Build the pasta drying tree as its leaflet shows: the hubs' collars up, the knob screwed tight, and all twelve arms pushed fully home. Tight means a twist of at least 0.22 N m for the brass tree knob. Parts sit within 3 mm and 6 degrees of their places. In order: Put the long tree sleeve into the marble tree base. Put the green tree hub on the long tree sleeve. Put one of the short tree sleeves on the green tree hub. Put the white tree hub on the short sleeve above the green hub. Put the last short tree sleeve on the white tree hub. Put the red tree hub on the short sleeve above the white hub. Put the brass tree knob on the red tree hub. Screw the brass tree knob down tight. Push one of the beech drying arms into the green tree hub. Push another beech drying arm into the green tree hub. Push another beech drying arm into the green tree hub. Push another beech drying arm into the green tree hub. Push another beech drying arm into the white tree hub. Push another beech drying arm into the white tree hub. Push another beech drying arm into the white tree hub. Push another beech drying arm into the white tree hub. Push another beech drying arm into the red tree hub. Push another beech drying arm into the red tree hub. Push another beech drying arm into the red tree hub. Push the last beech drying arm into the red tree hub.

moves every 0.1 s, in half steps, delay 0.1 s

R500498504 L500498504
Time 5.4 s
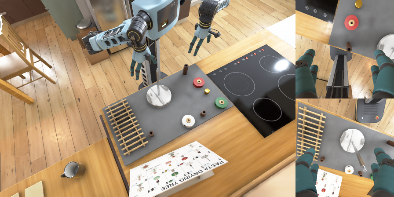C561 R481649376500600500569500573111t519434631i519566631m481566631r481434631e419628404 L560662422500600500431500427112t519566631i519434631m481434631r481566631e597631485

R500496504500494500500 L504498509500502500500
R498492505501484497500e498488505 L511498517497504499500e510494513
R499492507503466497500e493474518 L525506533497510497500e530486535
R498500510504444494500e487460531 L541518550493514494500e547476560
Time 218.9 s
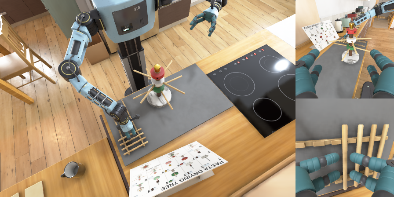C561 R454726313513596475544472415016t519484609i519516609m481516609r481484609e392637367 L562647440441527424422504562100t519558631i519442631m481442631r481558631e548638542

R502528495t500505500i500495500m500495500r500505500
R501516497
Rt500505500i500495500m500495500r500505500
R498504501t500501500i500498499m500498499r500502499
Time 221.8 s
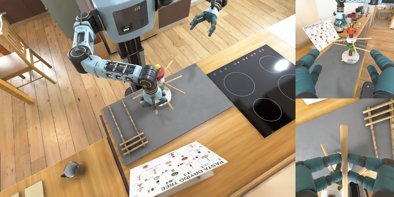C561 R494668337506600498401506491004t519489608i519510608m481511608r481490608e419615364 L563647440441527424422504562100t519558631i519442631m481442631r481558631e548638542

R512494538504524498500
R504496524
hold
hold
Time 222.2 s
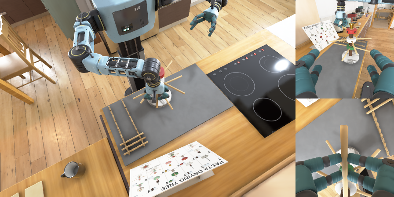C561 R497667342507600499400507504004t519489608i519510608m481511608r481490608e419614364 L563647440441527424422504562100t519558631i519442631m481442631r481558631e548638542

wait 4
R496500502
hold
hold
R499500509e502464506
R498502510499502498500e505432511
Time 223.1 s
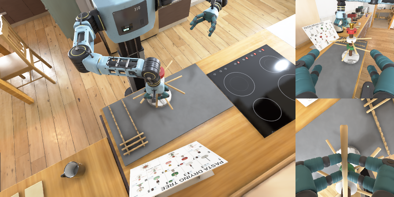C561 R497667343507600499400507505004t519489608i519510608m481511608r481490608e419614364 L563647440441527424422504562100t519558631i519442631m481442631r481558631e548638542

R497500514e504422516
R494498518e505430517
R496496526e509434520
R497498529i500495497m500495497r500505497e512436523
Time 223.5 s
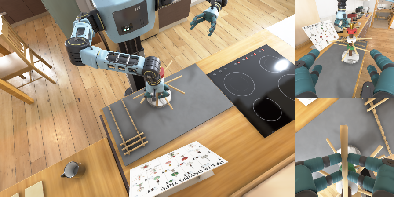C561 R497668345508600499400508505004t519489608i519510608m481511608r481490608e419604366 L563647440441527424422504562100t519558631i519442631m481442631r481558631e548638542

R497498529e515442524
R496498528e514452522
R495498524e512464519
R495498519e508474514
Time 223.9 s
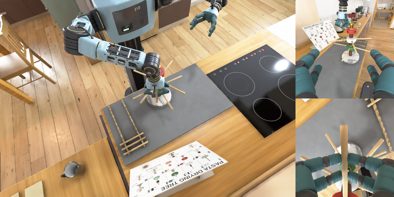C561 R497668349508600499400508506004t519489608i519510608m481511608r481490608e421594370 L563647440441527424422504562100t519558631i519442631m481442631r481558631e548638542

Re508486508
Ri500496498m500496498r500504498
Rt500501499i500499499m500499499r500501499
R497498503500500500500t500499500i500501500m500501500r500499500
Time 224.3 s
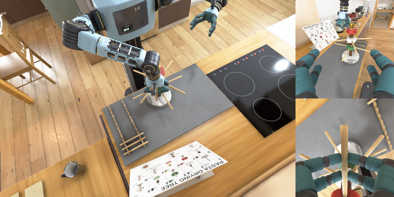C561 R497668351508600499400508506004t519489608i519510608m481511608r481490608e422590372 L563647439441527424422504562100t519558631i519442631m481442631r481558631e548638542

Rt500497500i500503500m500503500r500497500
Rt500495500i500505500m500505500r500495500
Rt500492500i500508500m500508500r500492500
Rt500494501i500506500m500506501r500494500
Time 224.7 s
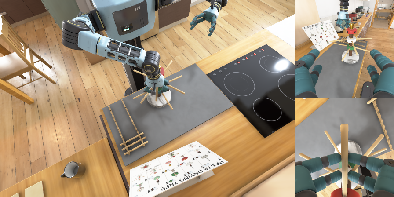C561 R497667352508600499400508506010t519487608i519513608m481513608r481487608e422590372 L563647440441527424422504562100t519558631i519442631m481442631r481558631e548638542

hold
hold
R490482496500496500500i500501501r500500501
R479466492501488502500t500501500i500499500m500499500
